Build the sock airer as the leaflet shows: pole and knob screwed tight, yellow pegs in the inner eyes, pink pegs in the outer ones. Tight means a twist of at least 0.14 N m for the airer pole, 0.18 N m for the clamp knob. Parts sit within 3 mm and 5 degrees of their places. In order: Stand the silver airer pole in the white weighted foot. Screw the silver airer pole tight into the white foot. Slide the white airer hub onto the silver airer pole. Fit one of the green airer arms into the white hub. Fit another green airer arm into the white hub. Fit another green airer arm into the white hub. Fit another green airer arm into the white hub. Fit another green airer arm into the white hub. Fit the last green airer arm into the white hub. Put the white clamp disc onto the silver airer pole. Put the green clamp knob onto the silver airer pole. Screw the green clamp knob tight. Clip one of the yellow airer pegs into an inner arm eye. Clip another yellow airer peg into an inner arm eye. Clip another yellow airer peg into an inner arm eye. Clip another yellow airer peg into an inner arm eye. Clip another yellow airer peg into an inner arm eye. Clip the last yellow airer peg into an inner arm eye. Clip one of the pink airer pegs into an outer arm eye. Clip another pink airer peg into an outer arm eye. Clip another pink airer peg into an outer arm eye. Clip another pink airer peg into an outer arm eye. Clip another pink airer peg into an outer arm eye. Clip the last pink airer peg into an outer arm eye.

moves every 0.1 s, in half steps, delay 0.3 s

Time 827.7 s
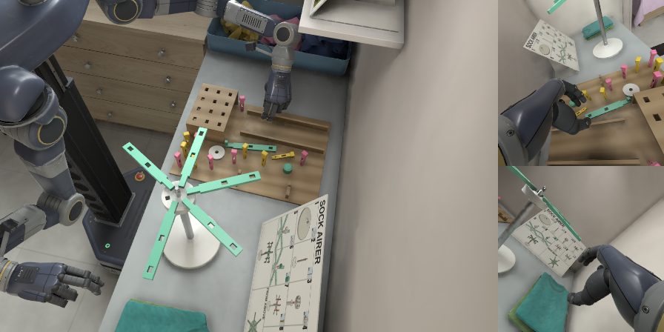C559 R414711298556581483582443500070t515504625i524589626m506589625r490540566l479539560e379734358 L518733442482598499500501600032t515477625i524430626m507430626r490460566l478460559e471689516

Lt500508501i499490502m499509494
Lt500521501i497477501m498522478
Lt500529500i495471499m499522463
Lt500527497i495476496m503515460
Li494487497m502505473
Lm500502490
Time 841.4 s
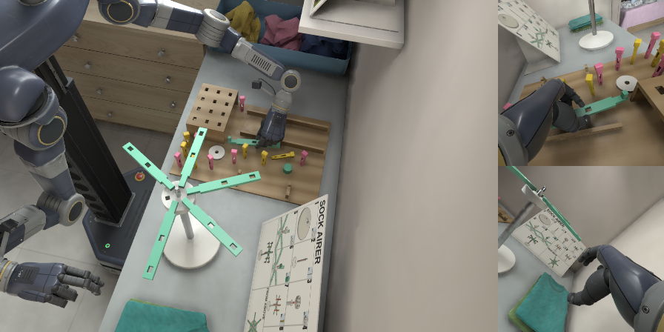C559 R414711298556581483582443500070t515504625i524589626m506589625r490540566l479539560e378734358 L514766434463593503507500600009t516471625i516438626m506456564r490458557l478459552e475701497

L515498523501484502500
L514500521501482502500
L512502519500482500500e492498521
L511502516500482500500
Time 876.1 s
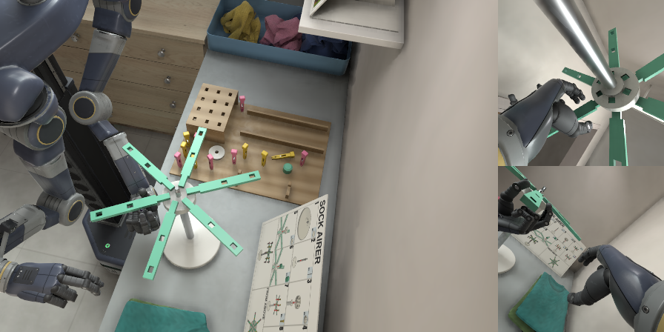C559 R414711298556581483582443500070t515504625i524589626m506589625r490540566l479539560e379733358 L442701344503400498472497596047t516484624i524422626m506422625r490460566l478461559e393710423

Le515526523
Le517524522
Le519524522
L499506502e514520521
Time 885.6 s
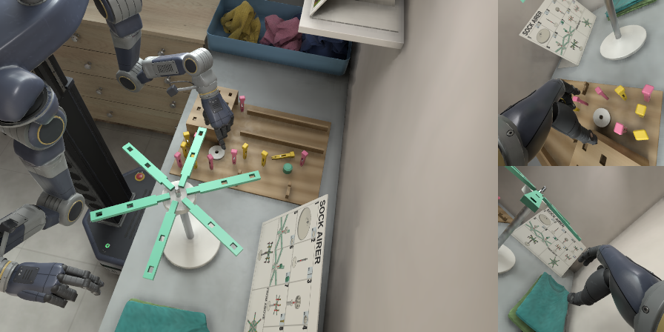C559 R414711298556581483582443500070t515504625i524589626m506589625r490540566l479539560e379734358 L478746427500600500448500585068t515510623i516399625m506456577r490460566l478461559e409735479

hold
hold
hold
hold
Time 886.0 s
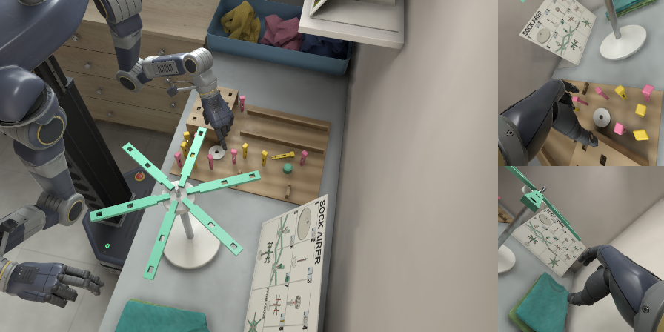C559 R414711298556581483582443500070t515504625i524589626m506589625r490540566l479539560e379734358 L478746427500600500448500585072t515512623i515394624m507456574r490460566l478461559e409735479

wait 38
L500506500501502498500t500486502i500514502
L500508500503504495500t500483502i500517502
L498514501t500485501i500515501
L499518502t500499500i499500500
L499526502t500494500i500506500m500500499r500500499l500500499
L500532500t500497500i500503500m499500500r500499500l501500500
L498540501t500494500i500505500
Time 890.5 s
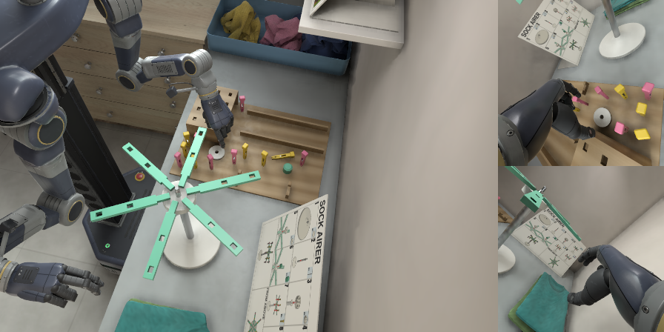C559 R414711298556581483582443500070t515504625i524589626m506589625r490540566l479539560e379734358 L479748427502600501449500586048t515497625i515411626m507456574r490460566l478461559e408735480

L498546501t501485499i501513499m500500497r500500497l500499498
L500548500t500499500i500502500m501500500r500501500l500499500
L500546500t500504500i500496500m500500501r500500501l500500501
L500540500r500500502
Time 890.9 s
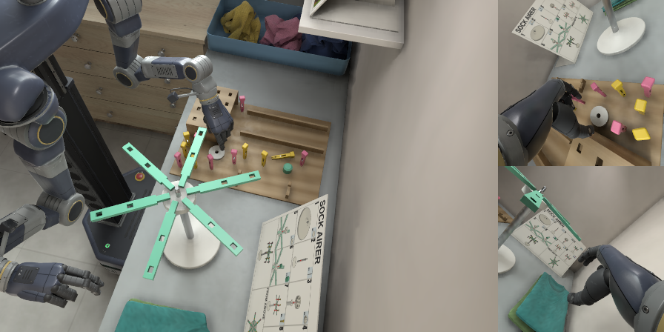C559 R414711298556581483582443500070t515504625i524589626m506589625r490540566l479539560e379734358 L478754427502600501449500586043t515493625i515414626m506456574r490459566l479461559e405735483

L498534501m500500501
L500524500
L500516500
hold
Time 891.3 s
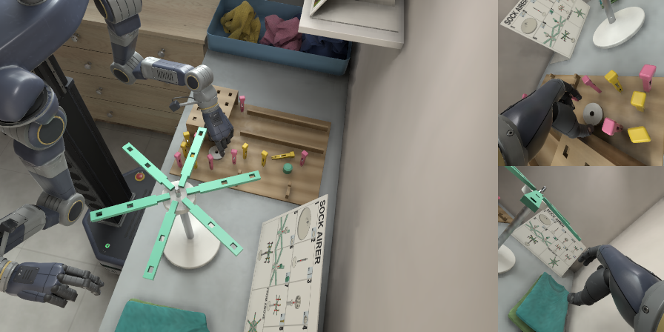C559 R414711298556581483582443500070t515504625i524589626m506589625r490540566l479539560e379734358 L479763427502600501449500586042t515492625i515415626m506456574r490460566l479461560e403734487

hold
hold
L498506501
L498510501e503500510
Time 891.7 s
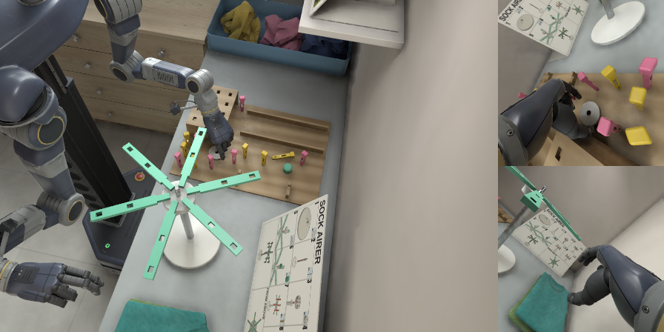C559 R414711298556581483582443500070t515504625i524589626m506589625r490540566l479539560e379734358 L479767427502600501449500586043t515493625i515414626m506456574r490460566l479461560e402733487

L499512502
L501512502
L501514502
L500514500
L500512500
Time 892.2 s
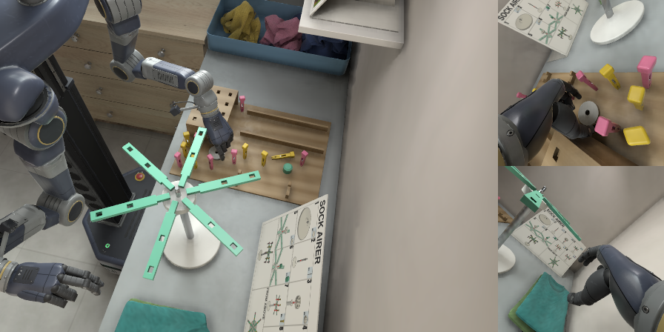C559 R414711298556581483582443500070t515504625i524589626m506589625r490540566l479539560e378734358 L478768427502600501449500586043t515493625i515414626m506456574r490460566l479461560e402733489

L500512500
L498512501
L499510502
L499508502
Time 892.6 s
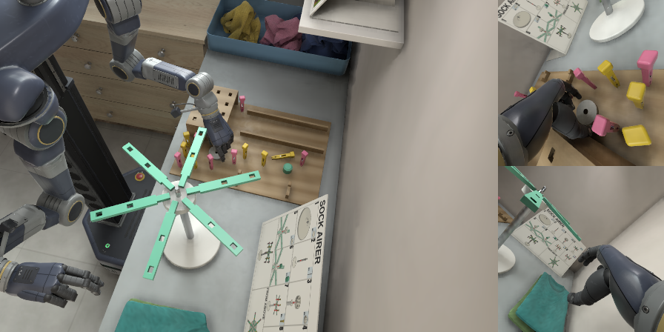C559 R414711298556581483582443500070t515504625i524589626m506589625r490540566l479539560e378734358 L479770427502600501449500586043t515493625i515414626m506456574r490460566l479461560e402733489

L498508501
hold
L500502500i500501500
Lt500493500i500508500m500500498r500500498l500500499
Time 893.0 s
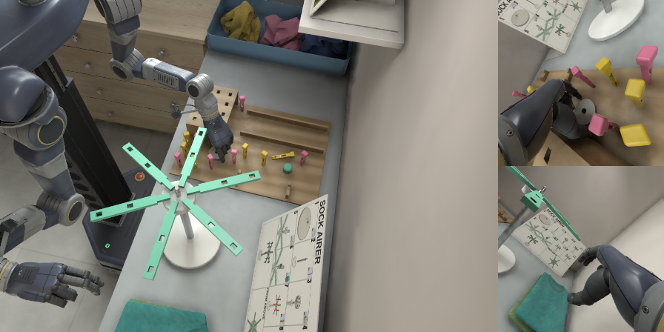C559 R414711298556581483582443500070t515504625i524589626m506589625r490540566l479539560e378734358 L478772427502600501449500586043t515493625i515414626m506456574r490460566l479461560e402733490

Lt501486499i501514499m500500497r500500497l500500497
Lt501482498i502517498m500500497l501500497
Lt501483498i502516498m500500497r500500497
Lt500482497i501518497m500500497r500500497l501499497
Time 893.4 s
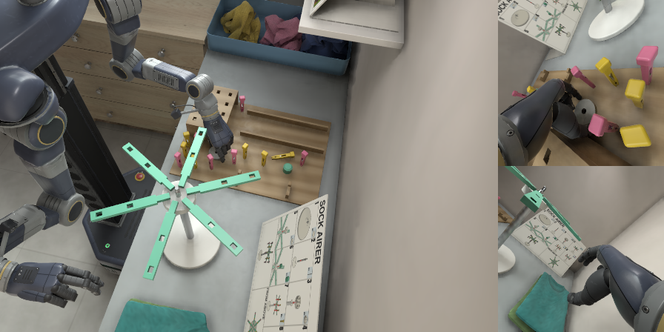C559 R414711298556581483582443500070t515504625i524589626m506589625r490540566l479539560e378734358 L478772427502600501449500586038t515490625i515418626m506456573r490460565l479461559e402733490

Lt501487498i501513498r500500498l500500498
Lt501496500i500504500m500500501r500500501l500500501
Lt501501500i501499500m500500502
Lt500502500i500498500
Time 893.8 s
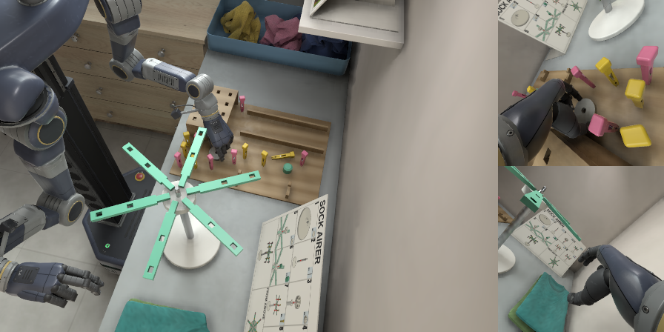C559 R414711298556581483582443500070t515504625i524589626m506589625r490540566l479539560e378734358 L478772427502600501449500586032t515486624i515421625m506456569r490460561l479460555e402733490

Lt500503500i500497500
Lt500504500i500496500
Lt500505500i500494500m500500502r500500502l500500501
Ll500500502
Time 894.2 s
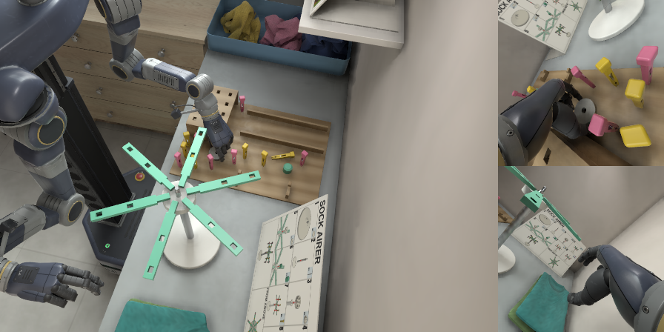C559 R414711298556581483582443500070t515504625i524589626m506589625r490540566l479539560e378734358 L478772427502600501449500586036t515488624i516419625m506456571r490460563l479461557e402733490

Li499497500m500500502r500500502
Lm500500502
Lr500500501l500500501
hold
hold
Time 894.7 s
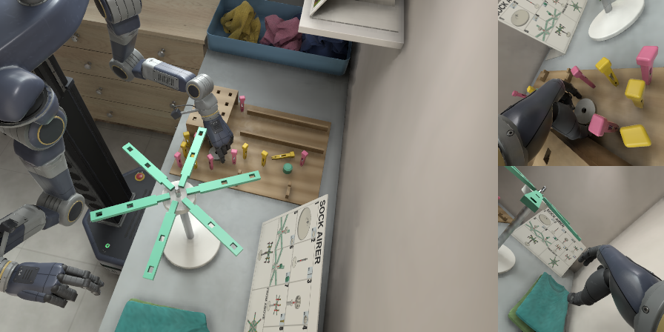C559 R414711298556581483582443500070t515504625i524589626m506589625r490540566l479539560e378734358 L478772427502600501449500586044t515493624i515413625m506456573r490460565l479461559e402733490

L499504502
L499506502
hold
L500506500
L500502500
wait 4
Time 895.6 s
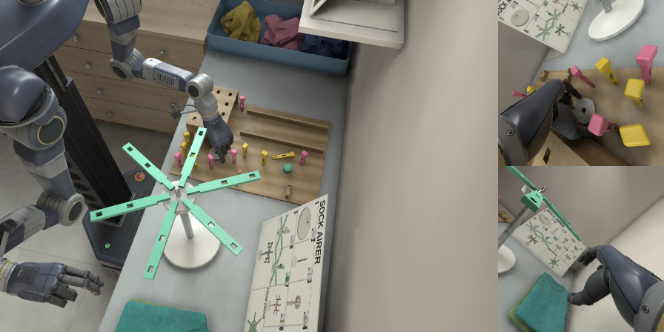C559 R414711298556581483582443500070t515504625i524589626m506589625r490540566l479539560e378734358 L478772427502600501449500586044t515494624i515413625m506456574r490460566l479461560e402733490

hold
L500504500501500502500
L500504500502500501500
L500506500502500501500
L500506500502500501500
L499506502502500501500
L499508502502500501500
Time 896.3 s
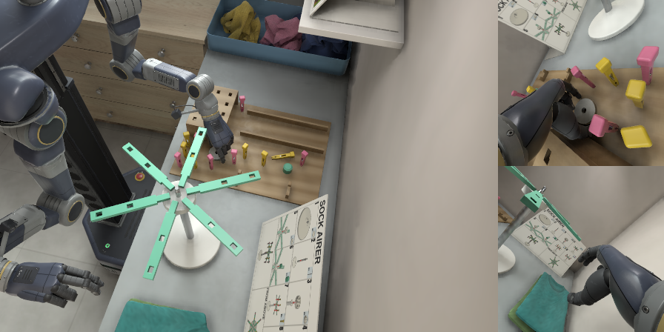C559 R414711298556581483582443500070t515504625i524589626m506589625r490540566l479539560e378734358 L478772427501600502449499586044t515494624i515413625m506456574r490460566l479461560e402733489

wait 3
L501508502500500500500
hold
L499508502498500499500
L499510502
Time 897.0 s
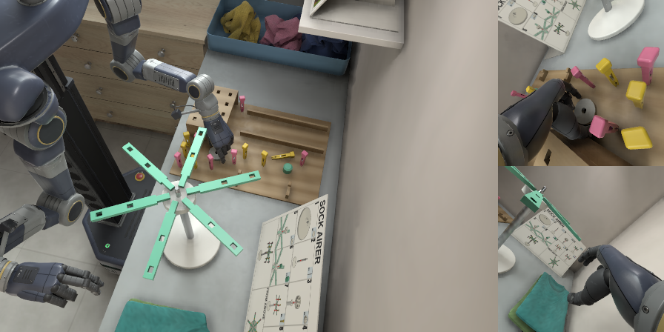C559 R414711298556581483582443500070t515504625i524589626m506589625r490540566l479539560e378734358 L478772427501600502449498586044t515494624i515413625m506456574r490460566l479461560e403734489

hold
L499508502500500500500
Li501499500
hold
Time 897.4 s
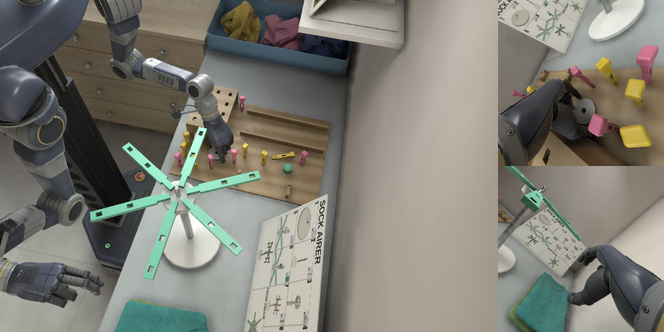C559 R414711298556581483582443500070t515504625i524589626m506589625r490540566l479539560e378734358 L478772427502600500449501586044t515494624i515413625m506456574r490460566l479461560e402733490

hold
Lt500495500i500505500
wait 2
Lt500495500i500505500
Li500505500
Li500505500
Lt500495500i500505500
Li500505500
Li500505500
Lt500495500i500505500
Li500505500
Lt501500500i500501500
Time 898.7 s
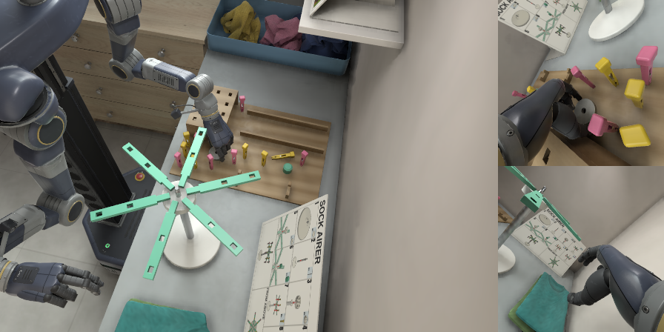C559 R414711298556581483582443500070t515504625i524589626m506589625r490540566l479539560e378734358 L478772427502600500449501586037t515489624i515420625m506456574r490460566l479461560e402733490

Lt501496500i501504500m500500499
Lt501491500i501509499m500500497r500499498l500500498
Lt501487499i502512498r500500497l501500497
Lm500500497r500500497
Lt501487499i501511499m500500497r500500497l501499497
Lm500500497r500500497
hold
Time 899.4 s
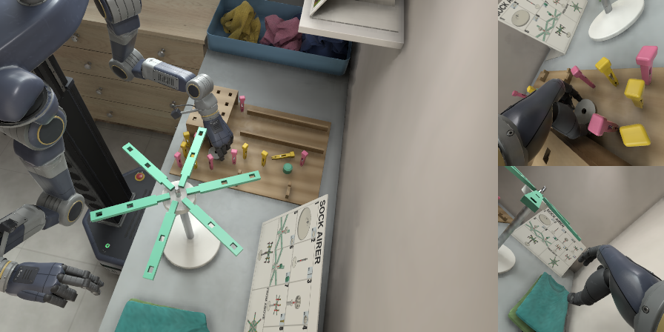C559 R414711298556581483582443500070t515504625i524589626m506589625r490540566l479539560e378734358 L478772427502600501449500586034t515488624i515423625m506456572r490460564l479461557e402733490

L501506502m500500497r500500497l500500498
L501500502
L499496502
L498490501m500500497r500499498l500499498
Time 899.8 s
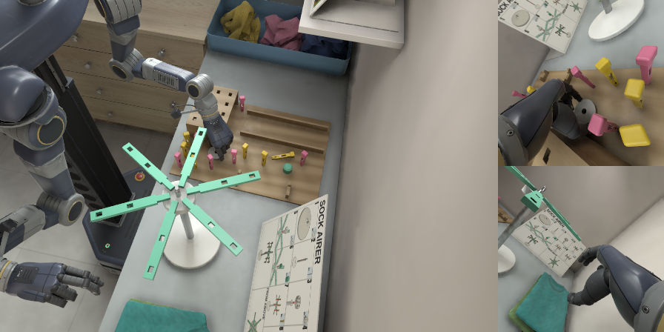C559 R414711298556581483582443500070t515504625i524589626m506589625r490540566l479539560e378734358 L478772427502600500449500586033t515488624i515424625m506456568r490460561l479460555e402733490

L498486501
L500484500
L502488501m500499498r499499499l500499499
L502494501
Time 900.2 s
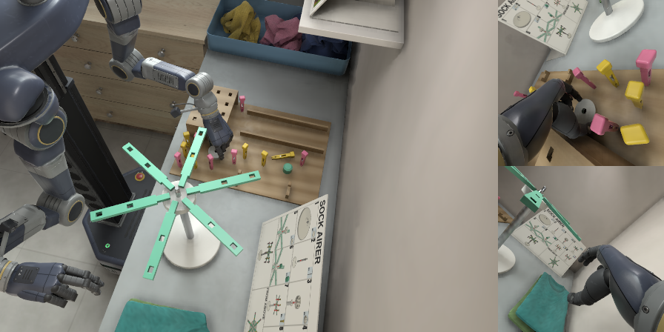C559 R414711298556581483582443500070t515504625i524589626m506589625r490540566l479539560e378734358 L478770427502600501449500586033t515488624i515423626m506456565r490459558l479459552e402733490

hold
Lr500499499
hold
hold
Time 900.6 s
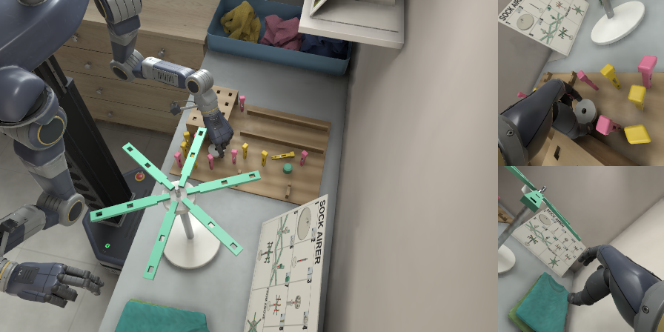C559 R414711298556581483582443500070t515504625i524589626m506589625r490540566l479539560e378734358 L479767427502600501449500586034t515488624i515423626m506455563r490458557l478458551e402733489

L498494501
L498482501
L498470501
L498460501
L501454502
L501452502
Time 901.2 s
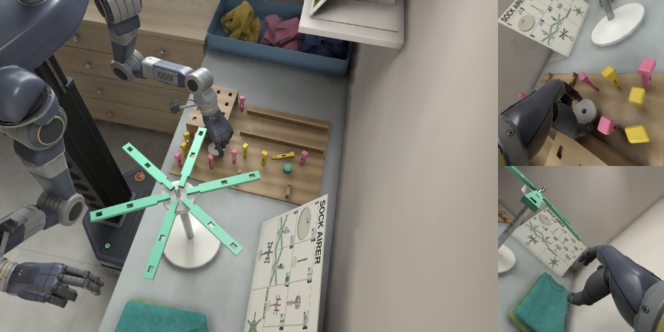C559 R414711298556581483582443500070t515504625i524589626m506589625r490540566l479539560e378734358 L478765427502600501449500586034t515488624i515423626m506455562r490458556l478458551e403734488

L498454501
L498454501
L499464502
L501476502
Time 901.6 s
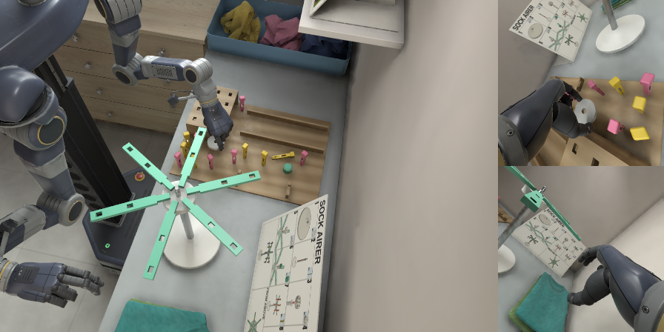C559 R414711298556581483582443500070t515504625i524589626m506589625r490540566l479539560e378734358 L478755427502600500449501586034t515488624i515423626m506455562r490458556l478458551e405735485

L502490499
hold
hold
hold
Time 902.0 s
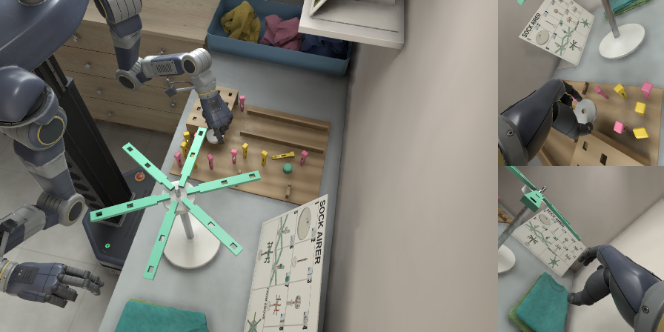C559 R414711298556581483582443500070t515504625i524589626m506589625r490540566l479539560e378734358 L478746427502600500449500586034t515488624i515423626m506455562r490458556l478458551e408735480

L506492498
L513480496
L521468494500502500500
L526456490501504502500
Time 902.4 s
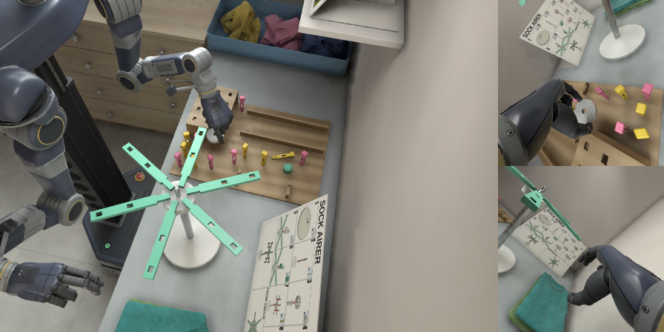C559 R414711298556581483582443500070t515504625i524589626m506589625r490540566l479539560e378734358 L478746427502600501449500586034t515488624i515423626m506455562r490458556l478458551e409736479

L532446489501504502500
L533440486500504500500
L533436484500506500500
L530438483501506502500
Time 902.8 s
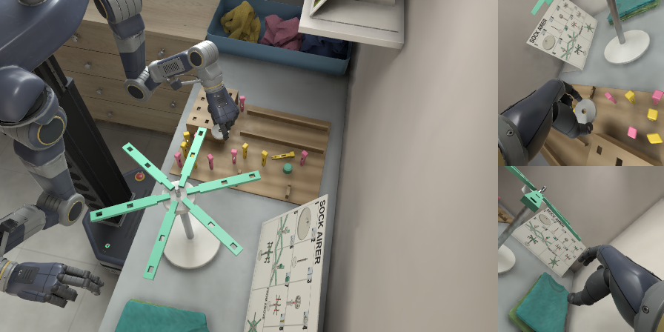C559 R414711298556581483582443500070t515504625i524589626m506589625r490540566l479539560e378734358 L484737425501600500451500587034t515488624i515423626m506455562r490458556l478458551e417736470

L520450484501506502500
L513464488500506500500e536476460
L509468489498506499500e533480476
L509468487498504501500e549490519
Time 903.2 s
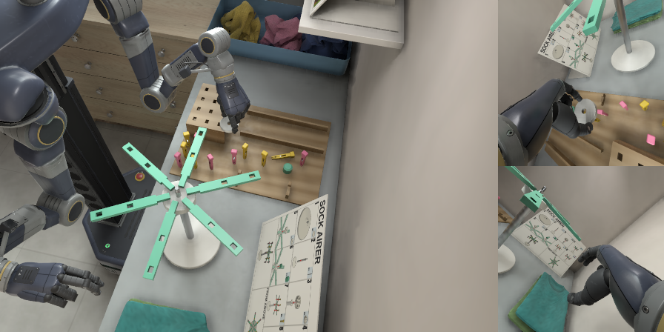C559 R414711298556581483582443500070t515504625i524589626m506589625r490540566l479539560e378734358 L491723422500600500454500589034t515487624i515423626m506455562r490458556l478458551e432731454

L508464483500506500500e571490558
L505456480500510500500e582480566
L501450475498512501500e582466553
R498502501 L499444467498514501500t502487498e581456535
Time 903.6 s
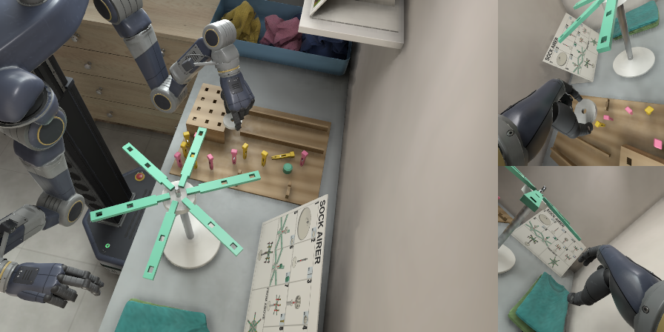C559 R414711298556581483582443500070t515504625i524589626m506589625r490540566l479539560e378734358 L493715418500600500458500591034t515487624i515423626m506455562r490458556l478458551e442727451

L498440463500516500500e576446517
L493440462501518502500e566442504
L490442459499518502500e557442496
L489444455498518501500e552440493
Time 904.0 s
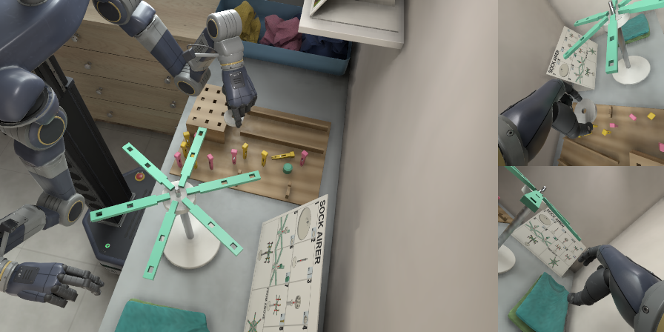C559 R414711298556581483582443500070t515504625i524589626m506589625r490540566l479539560e378734358 L494703412500600500467500594033t516487624i515423626m506455562r490458556l478458551e460720462

L486446452498518499500e548438494
L481452447498520501500e542438494
L473460443498520501500e535440492
L466472439498520501500e526446490
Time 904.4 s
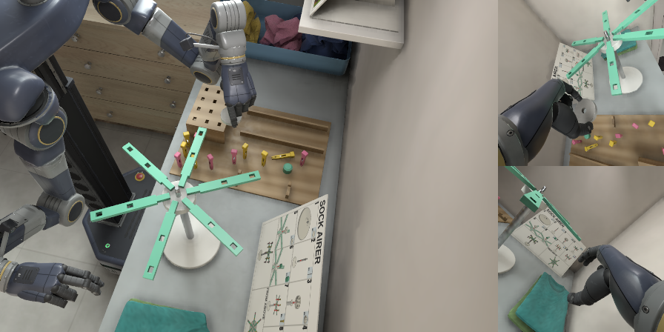C559 R414711298556581483582443500070t515504625i524589626m506589625r490540566l479539560e378734358 L492689402500600501481499598033t516487624i515423626m506455562r490458556l478458551e474707462

L461484436498520501500e520452490
L458494435498518501500t500488499i501512498e513462480
L458498435498516501500
L458498433500516500500
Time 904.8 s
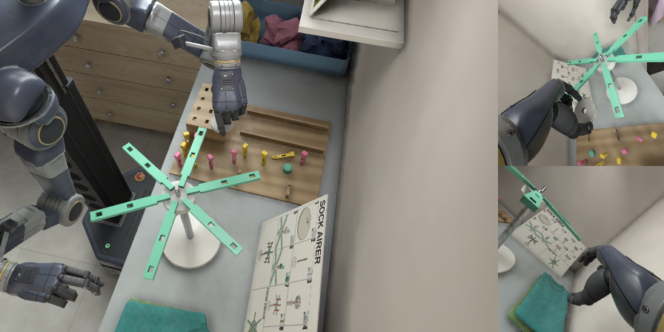C559 R414711298556581483582443500070t515504625i524589626m506589625r490540566l479539560e378734358 L486681389500600501496499600033t516487624i515423626m506455562r490458556l478458551e482693460

L456500434499516498500
L456504436498516499500
L460506435498516501500
L462510434498514501500
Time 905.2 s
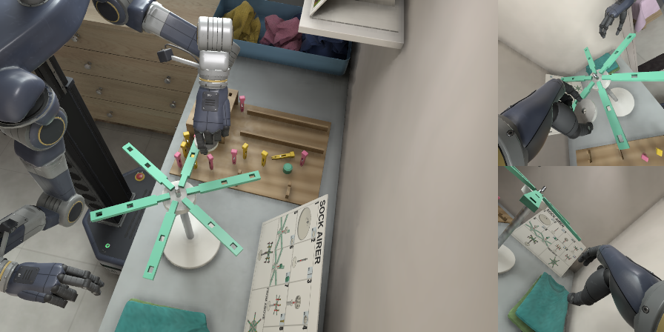C559 R414711298556581483582443500070t515504625i524589626m506589625r490540566l479539560e378734357 L477680374500600501509499600033t516487624i515423625m506455562r490458556l478458551e483686452

L463514436498512501500
L465516444499508498500
L470514453499506498500e485488471
L478512467
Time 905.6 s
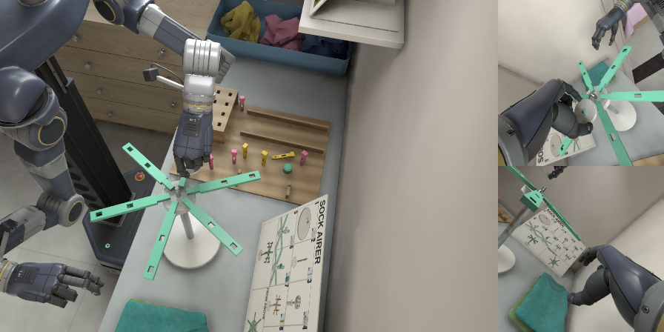C559 R414711298556581483582443500070t515504625i524589626m506589625r490540566l479539560e378734357 L468681359499600501520500598033t516487624i515423625m506455562r490458556l478458551e479683441

L488510479498502501500
L493508492498502501500
hold
hold
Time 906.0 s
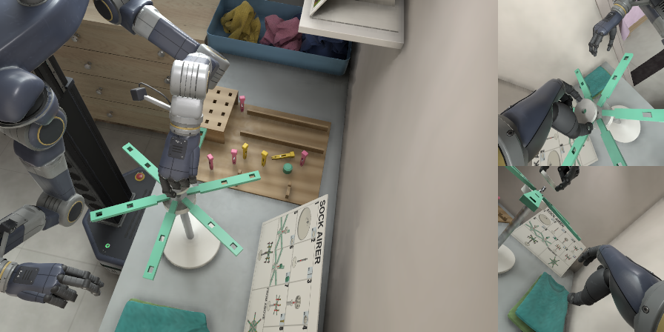C559 R414711298556581483582443500070t515504625i524589626m506589625r490540566l479539560e378734358 L463684350500600501524499597033t516487624i515423625m506455562r490458556l478458551e476681434

hold
hold
hold
hold
L499502504
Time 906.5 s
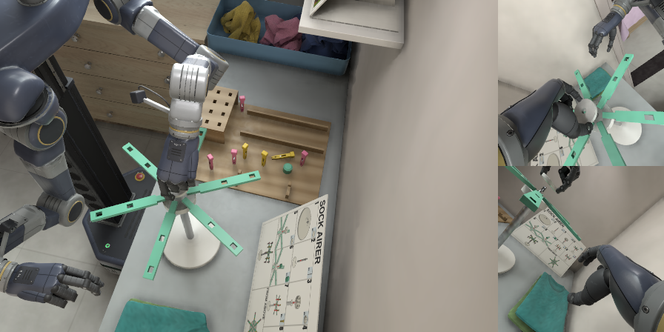C559 R414711298556581483582443500070t515504625i524589626m506589625r490540566l479539560e378734358 L463684349500600500525500597033t516487624i515423625m506455562r490458556l478458551e475681434

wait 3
L497504503
L497508503498500499500
L497510505
L497508505498500499500
L497508503
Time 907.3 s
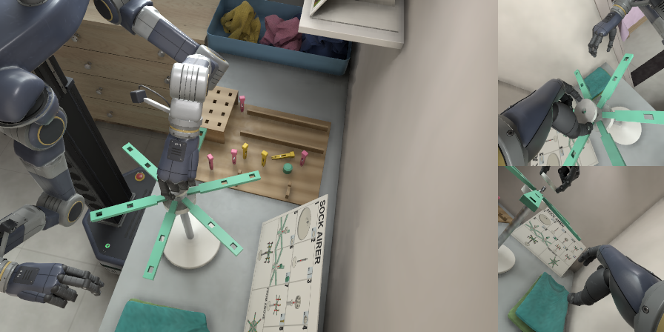C559 R414711298556581483582443500070t515504625i524589626m506589625r490540566l479539560e378734358 L462685349500600500525500597033t516487624i515423625m506455562r490458556l478458551e475681434

L497510503498500499500
hold
L499504502499500498500
hold
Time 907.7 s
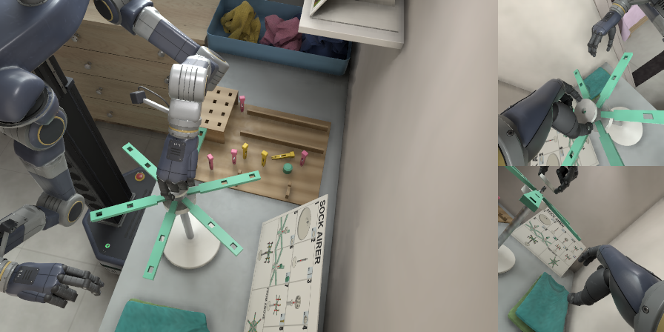C559 R414711298556581483582443500070t515504625i524589626m506589625r490540566l479539560e378734358 L462686349501600498525501597033t516487624i515423625m506455562r490458556l478458551e475683435

hold
hold
L497502503
L497504503
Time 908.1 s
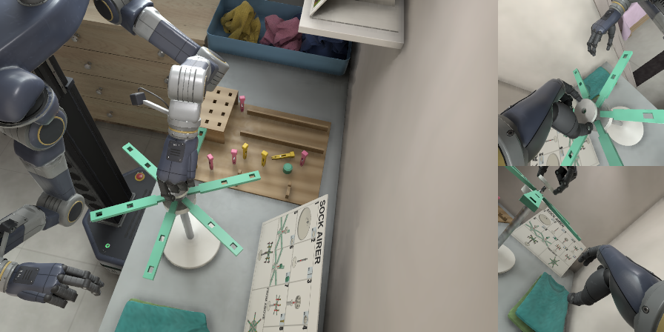C559 R414711298556581483582443500070t515504625i524589626m506589625r490540566l479539560e378734358 L462687349502600498525502597033t516487624i515423625m506455562r490458556l478458551e475684435

L499508502
L498510501
L499510502t499488499
L499512502
L499512502
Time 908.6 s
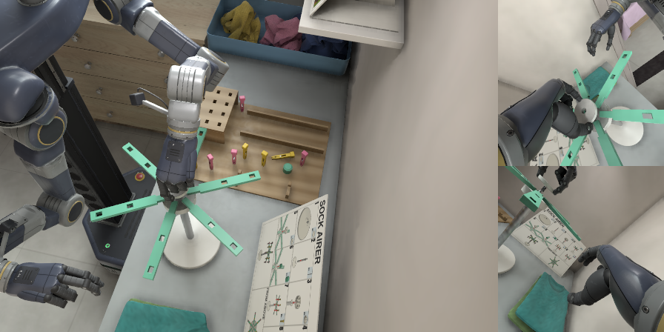C559 R414711298556581483582443500070t515504625i524589626m506589625r490540566l479539560e378734358 L462687350502600498525502597033t516487624i515423625m506455562r490458556l478458551e475684435

L499512504
L499512504
L499510502
hold
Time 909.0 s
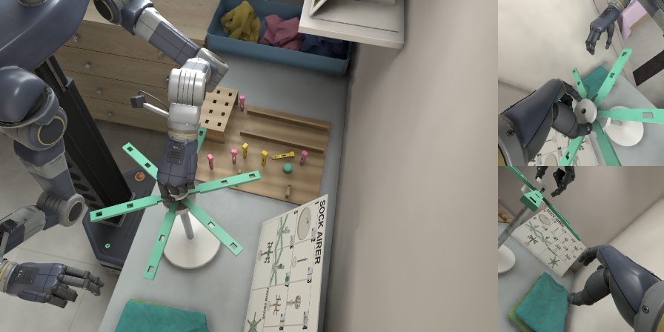C559 R414711298556581483582443500070t515504625i524589626m506589625r490540566l479539560e378734358 L462689349502600498525502597033t514487624i515423625m506455562r490458556l478458551e475686436

Lt502487499
hold
hold
hold
